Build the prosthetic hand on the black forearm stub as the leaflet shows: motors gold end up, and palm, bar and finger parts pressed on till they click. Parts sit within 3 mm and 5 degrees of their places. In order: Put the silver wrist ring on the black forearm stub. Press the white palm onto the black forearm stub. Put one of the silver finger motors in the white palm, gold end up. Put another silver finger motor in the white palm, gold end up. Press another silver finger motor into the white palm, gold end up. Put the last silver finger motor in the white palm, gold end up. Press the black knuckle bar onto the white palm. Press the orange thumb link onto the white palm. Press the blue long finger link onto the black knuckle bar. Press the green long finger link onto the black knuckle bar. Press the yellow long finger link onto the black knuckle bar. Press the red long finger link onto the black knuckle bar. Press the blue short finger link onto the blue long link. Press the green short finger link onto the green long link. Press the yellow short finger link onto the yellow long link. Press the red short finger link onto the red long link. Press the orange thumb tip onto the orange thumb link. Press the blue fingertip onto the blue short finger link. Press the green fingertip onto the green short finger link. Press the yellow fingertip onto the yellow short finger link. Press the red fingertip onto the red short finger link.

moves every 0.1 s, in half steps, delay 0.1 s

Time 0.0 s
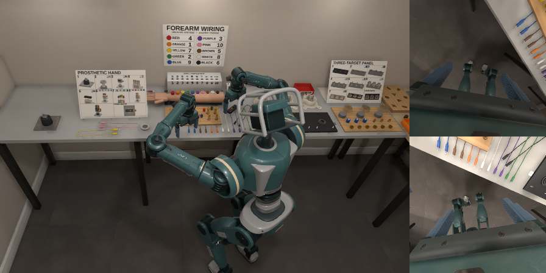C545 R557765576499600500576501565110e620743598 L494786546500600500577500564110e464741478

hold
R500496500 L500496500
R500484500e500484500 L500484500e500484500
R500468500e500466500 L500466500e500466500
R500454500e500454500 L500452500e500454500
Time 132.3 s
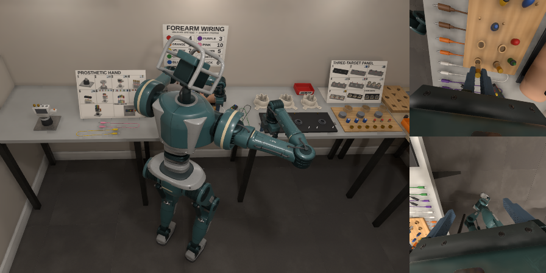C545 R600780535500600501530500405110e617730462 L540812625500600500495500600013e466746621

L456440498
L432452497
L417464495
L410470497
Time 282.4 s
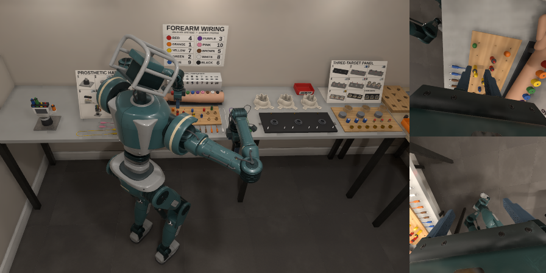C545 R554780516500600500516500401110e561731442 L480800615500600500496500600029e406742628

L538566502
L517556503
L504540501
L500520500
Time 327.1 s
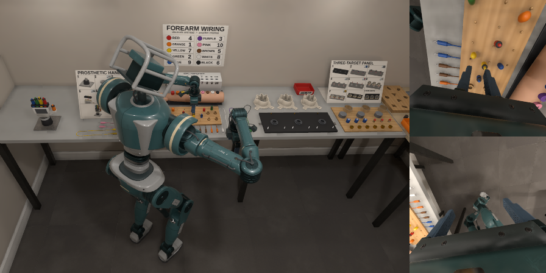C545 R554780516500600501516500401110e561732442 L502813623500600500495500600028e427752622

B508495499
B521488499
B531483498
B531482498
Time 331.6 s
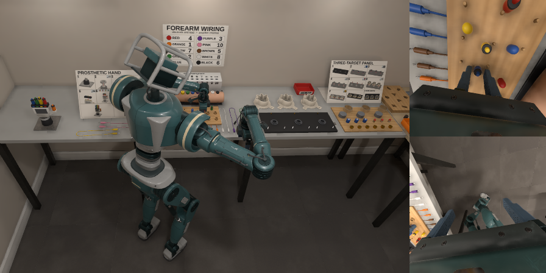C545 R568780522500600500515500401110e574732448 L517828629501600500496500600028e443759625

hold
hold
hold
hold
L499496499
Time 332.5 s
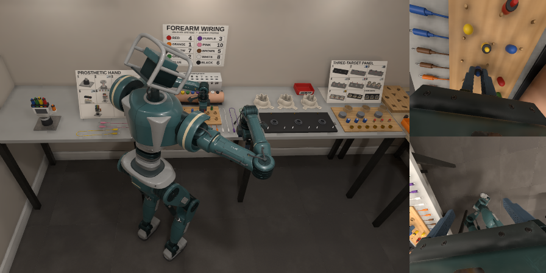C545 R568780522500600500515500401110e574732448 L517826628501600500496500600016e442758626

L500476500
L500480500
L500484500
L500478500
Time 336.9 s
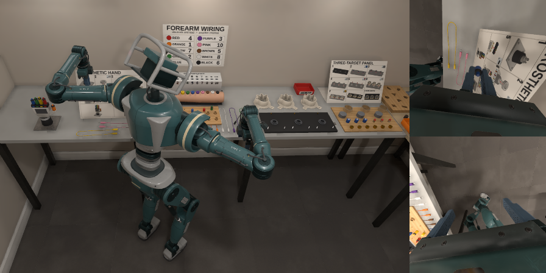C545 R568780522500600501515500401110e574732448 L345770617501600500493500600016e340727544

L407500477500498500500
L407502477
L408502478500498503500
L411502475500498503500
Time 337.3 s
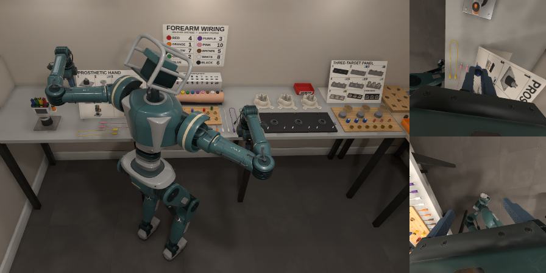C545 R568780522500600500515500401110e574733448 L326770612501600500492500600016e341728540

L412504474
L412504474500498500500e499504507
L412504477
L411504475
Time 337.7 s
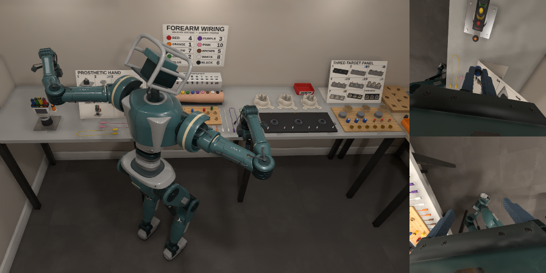C545 R568780522500600501515501401110e574733448 L307771607502600500491500600016e341727540

L408504475500500503500
L410502474
L412504474
L417504478
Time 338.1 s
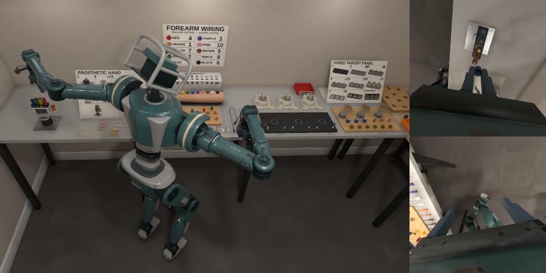C545 R568780522500600501515500401110e574733448 L287772601501600500491500600016e340726547

L425504481
L441502485
L458502491
L477502497
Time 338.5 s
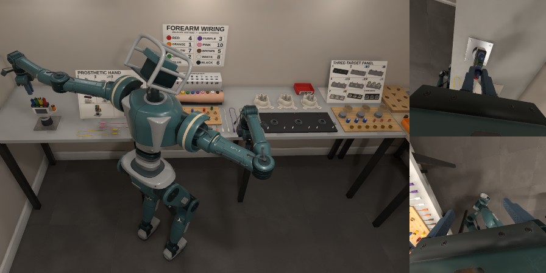C545 R568780522500600501515500401110e574733448 L273773597501600500491500600016e339725561

hold
hold
hold
hold
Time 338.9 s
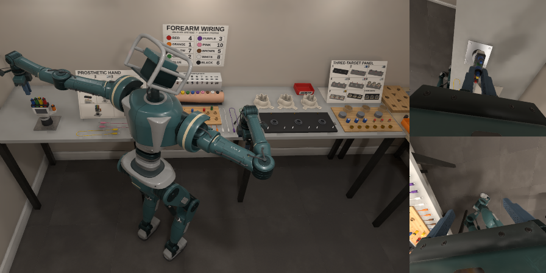C545 R568780522500600501515500401110e574733448 L271773597500600500491500600016e340725567

L499502501
L497506503
L497510506
L497512506
L496514507500502500500
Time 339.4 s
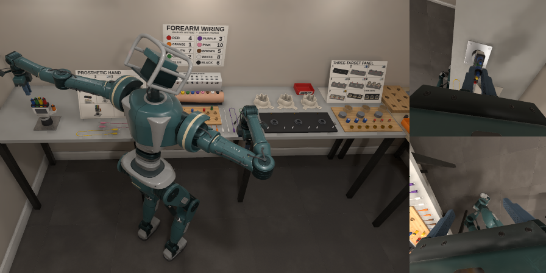C545 R568780522500600500515500401110e574733448 L271774597500600500491500600016e340726569

L496518507
L496518507
L496518504
L499516501
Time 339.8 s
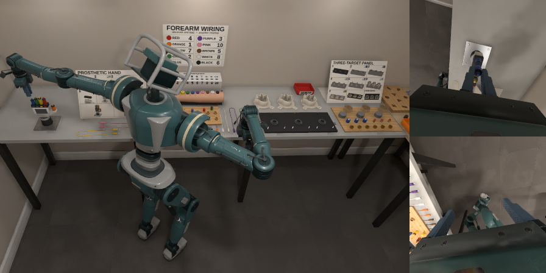C545 R568780522500600500515500401110e574733448 L270778598501600500492500600016e341727574

L500514500
L500512500
L500508500
L500504500
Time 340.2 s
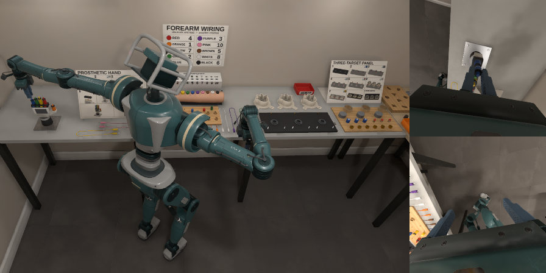C545 R568780522500600501515500401110e574733448 L270781599500600500491500600016e341729575

L500502500
hold
hold
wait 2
L501500501
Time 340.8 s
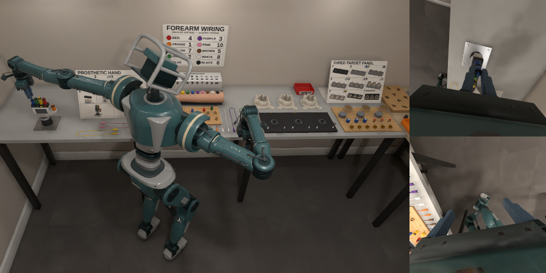C545 R568780522500600500515500401110e574733448 L270781599500600500491500600016e341729575

L503502500
L503502500
L503504500
L501504501
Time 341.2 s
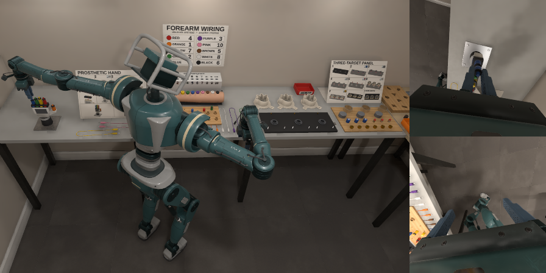C545 R568780522500600501515500401110e574733448 L270782599500600500492500600016e340730572

L500506500
L500506500
L500506500
L499506501
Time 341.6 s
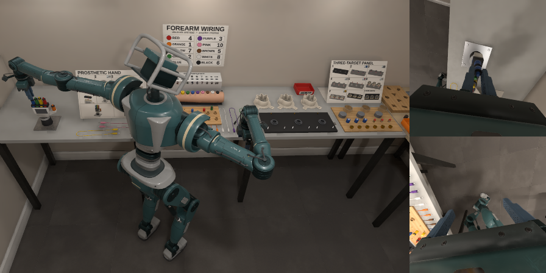C545 R568780522500600501515500401110e574733448 L270783599500600500492500600016e340730571

L499506501
L500506500
L500506500
L500508500
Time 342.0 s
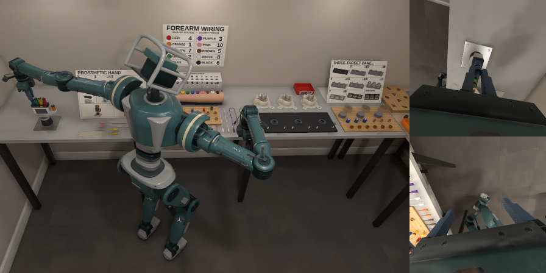C545 R568780522500600500515500401110e574733448 L270784599500600500492500600016e340731571

L500508500
L499508501
L499502501
hold
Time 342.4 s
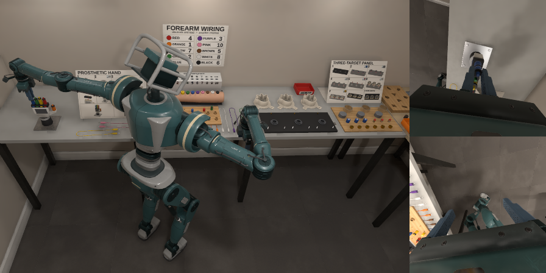C545 R568780522500600501515501401110e574732448 L270784599500600500492500600016e340731571

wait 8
L499500501
hold
hold
hold
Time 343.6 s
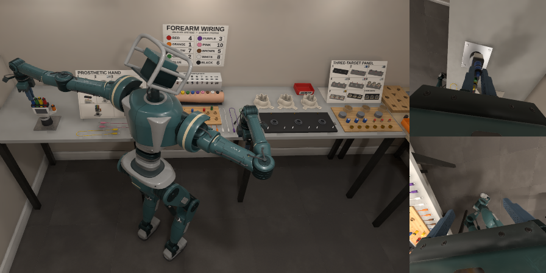C545 R568780522500600500515500401110e574733448 L270784599501600500492500600016e340731571

L499498501
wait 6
L499496501
hold
L500500500
hold
L499500501500500500500
hold
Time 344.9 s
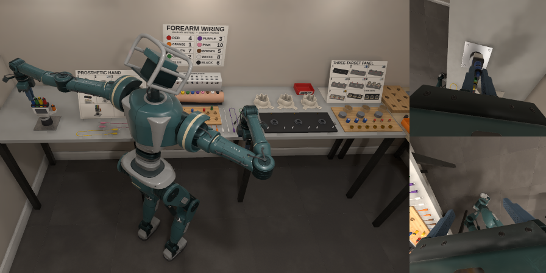C545 R568780522500600501515500401110e574732448 L270784599500600500492500600016e340731570

hold
hold
L499500501500500500515
L499500501500500500512
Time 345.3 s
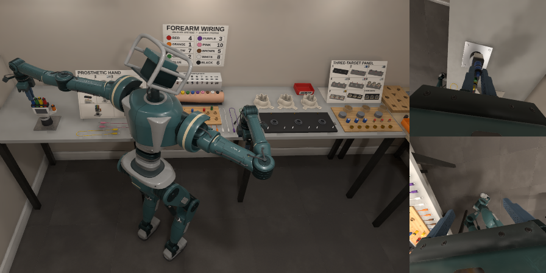C545 R568780522500600501515500401110e574733448 L270784599501600500492500600016e340731572

hold
hold
hold
hold
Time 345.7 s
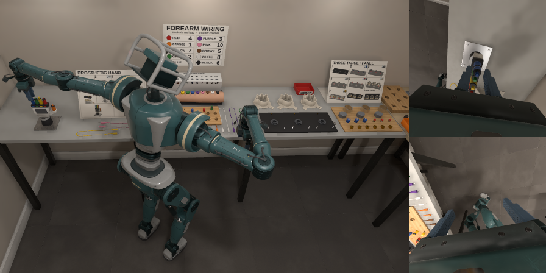C545 R568780522500600500515500401110e574733448 L270784599501600500492500600028e340731573

hold
L500496500
L500490500
L500484500
L499482501
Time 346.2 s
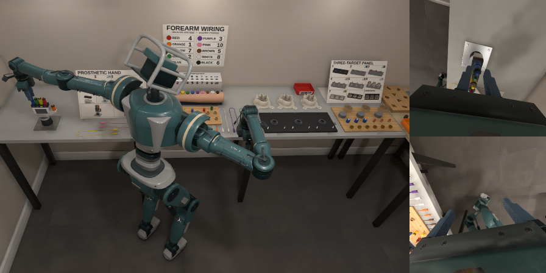C545 R568780522500600500515500401110e574733448 L270783599501600500492500600028e340730573

L499484501
L501486501
L503478500
L507470499
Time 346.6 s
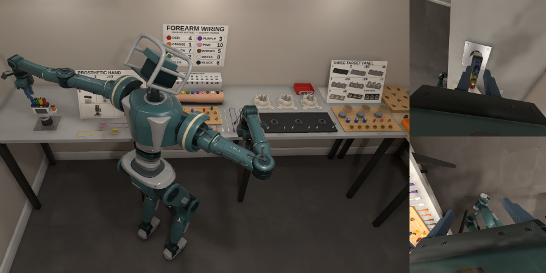C545 R568780522500600500515500401110e574733448 L270779599501600500492500600028e341729575

L521472504
L535478507
L545482509
L562488515
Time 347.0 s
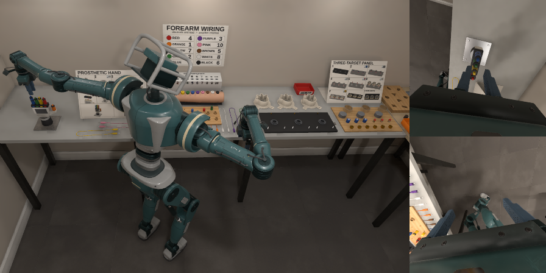C545 R568780522500600500515500401110e574733448 L275774600500600499492501600028e339726563

L579496520
L590500523
L595500525e507508445
L596500526
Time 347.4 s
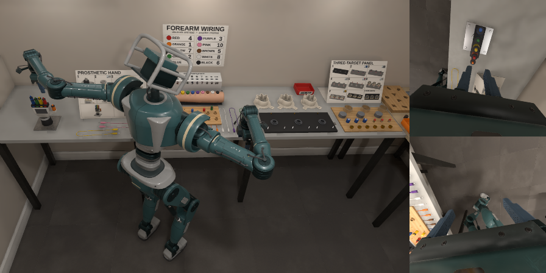C545 R568780522500600500515500401110e574732448 L292773604500600499492501600028e340725548

L593504529
L592506527
L590506526e503510486
L589506525
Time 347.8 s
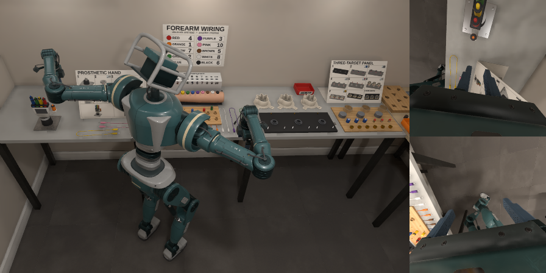C545 R568780522500600500515500401110e574732448 L312773610500600500492500600028e341726541

L589506527
L592506527
L593508526
L593508526e496506518
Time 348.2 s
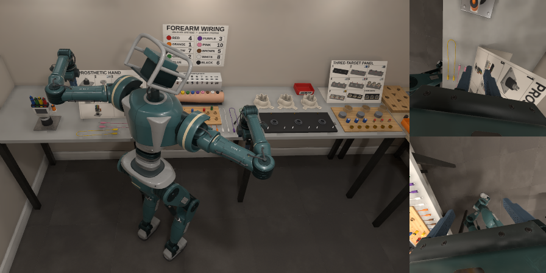C545 R568780522500600500515500401110e574732448 L332775615500600500492500600028e341726541

L592506527
L592508527
L593510526
L592510525e494504542
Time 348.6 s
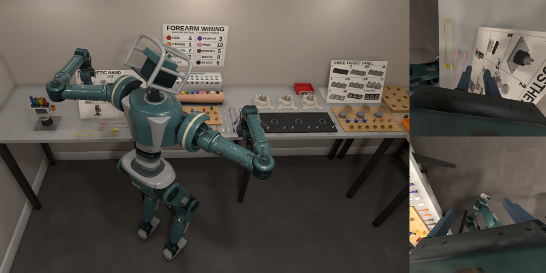C545 R568780522500600500515500401110e574732448 L352776620500600500492500600028e340727546

L589508525
L589506525
L592506525
L592506522e502506568
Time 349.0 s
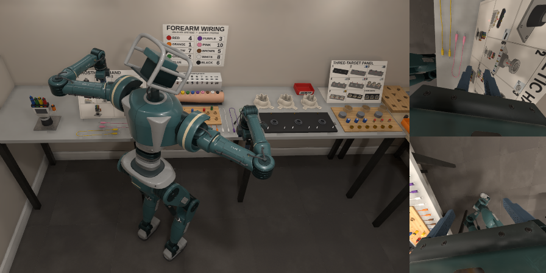C545 R568780522500600500515500401110e574732448 L371778626500600500492500600028e339726556

L593508518
L592506516
L593506515500502500500
L595506511
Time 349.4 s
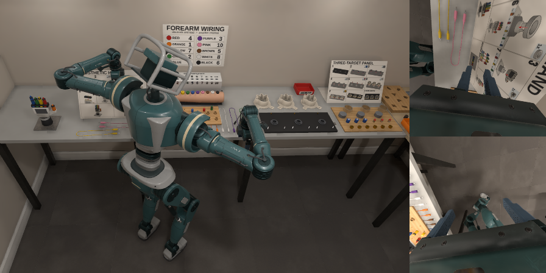C545 R568780522500600500515500401110e574733448 L391779629500600500492500600028e340727572

L595504508
L595504505
L595504505501502499500
L595506505
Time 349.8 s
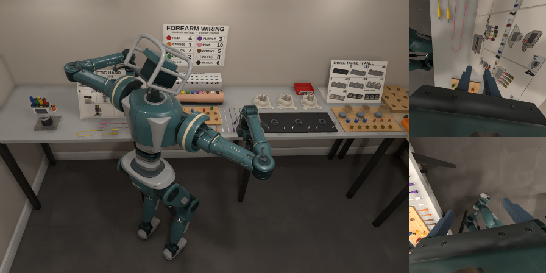C545 R568780522500600500515500401110e574733448 L411780631500600500493500600028e346729590

L595506505
L595506508
L593508509
L593508509500502500500e574514575
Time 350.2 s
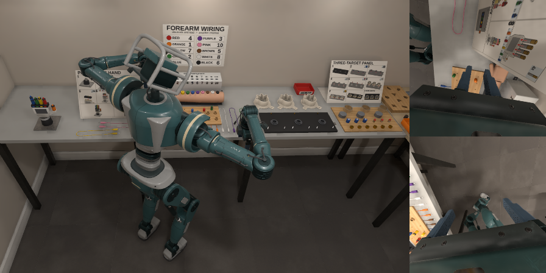C545 R568780522500600500515500401110e574733448 L432782632500600500493500600028e358733609

L595508508
L593506506
L593508503
L593506503
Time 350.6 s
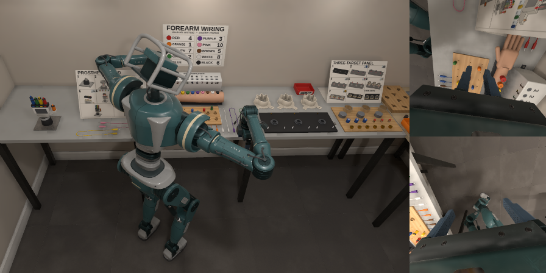C545 R568780522500600500515500401110e574733448 L452783633500600500494500600028e376736624

L595506505
L595506508501502499500
L595506508
L593506506e592500519
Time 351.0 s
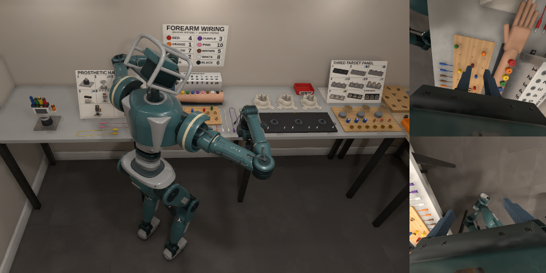C545 R568780522500600500515500401110e574733448 L472785634500600500495500600028e395739632

L595508505
L595510508500502500500
L593514512
L590518518
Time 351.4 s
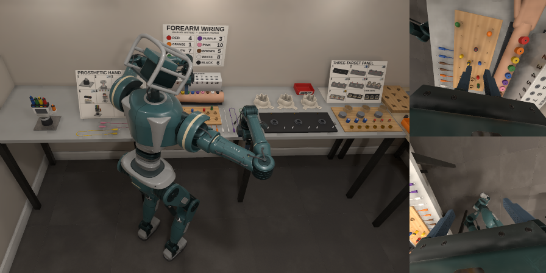C545 R568780522500600500515500401110e574733448 L492787636499600499496500600028e416739635

L589522522
L586526525
L583530527
L582534532
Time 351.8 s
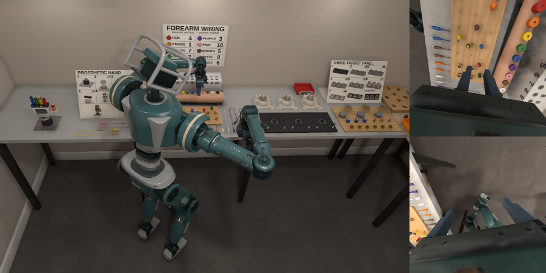C545 R568780522500600500515500401110e574733448 L511792640499600499496501600028e435741633

L582536534
L575534533
L566532527
L547532519
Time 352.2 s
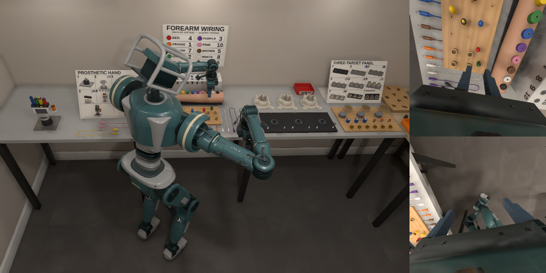C545 R568780522500600500515500401110e574733448 L528799647499600499496501600028e455742624

L524532513
L508522509
hold
hold
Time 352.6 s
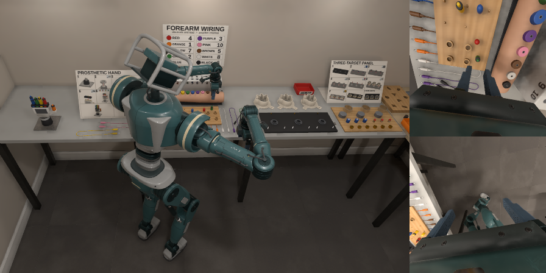C545 R568780522500600500515500401110e574733448 L533804649500600500496500600028e466743617

hold
R500504500 L499504501
R500516500e500516500 L500516500e496516504
R500532500e500534500 L500532500e496534504
R500546500e500546500 L500546500e497546503
